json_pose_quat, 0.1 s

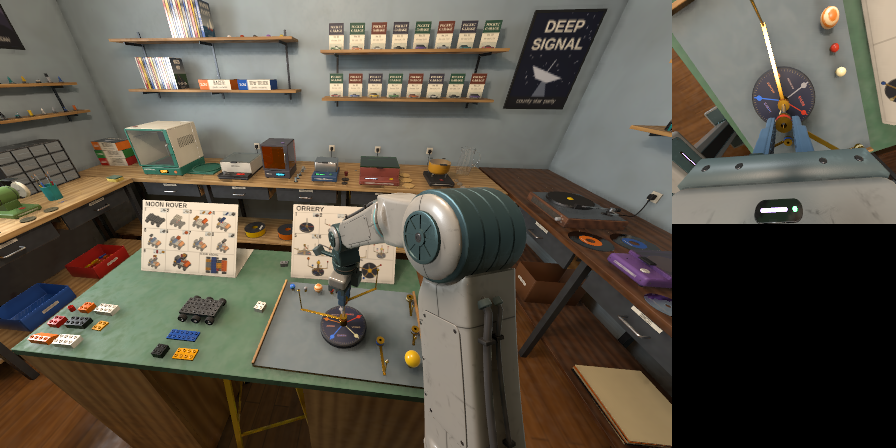R 509 157 152, 0 0 -100, 92 -39 0, 23. Base. Camera 13 155 717, 85 5 -53, 5 -100 0
{"arm": {"position": [0.509, 0.157, 0.152], "rotation": [0.000, 0.835, 0.550, 0.000], "gripper": 0.023}, "base": [0.000, 0.000, 0.000]}

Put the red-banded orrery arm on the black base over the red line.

{"arm": {"position": [0.509, 0.157, 0.147], "rotation": [0.001, 0.835, 0.550, 0.001], "gripper": 0.000}}
